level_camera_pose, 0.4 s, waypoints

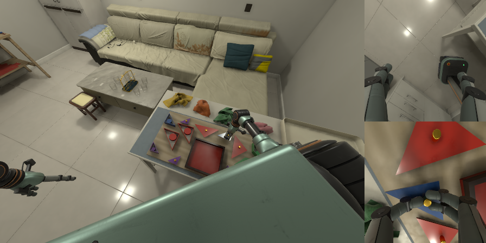R 337 804 416, -3 100 -5, -58 -6 -81, 4, tips 0 -11 128, 12 9 130, -12 12 130. L -573 605 69, 0 100 0, 94 0 34, 126, tips 0 75 145, 12 -74 147, -12 -74 147. Base. Head -20 56. Camera 1635, 0 83 56, 100 0 0
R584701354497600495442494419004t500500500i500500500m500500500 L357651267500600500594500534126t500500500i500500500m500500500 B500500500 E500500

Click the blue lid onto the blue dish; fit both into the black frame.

R574696359494600498403494476000t500507496i500494497m500493497
